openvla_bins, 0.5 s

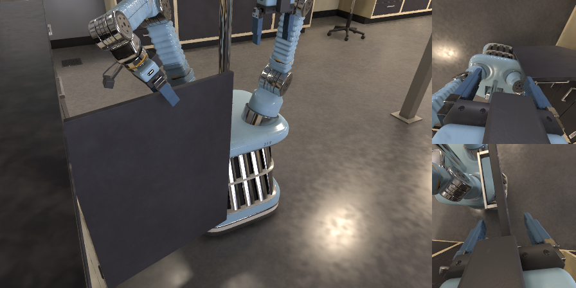R -143 -139 868, 41 51 75, 61 46 -64, 85. L 164 -314 920, -1 81 58, -90 24 -36, 94. Camera 1203, 1 -82 -58

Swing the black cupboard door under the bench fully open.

126 86 99 101 124 137 255 128 128 128 128 128 128 255
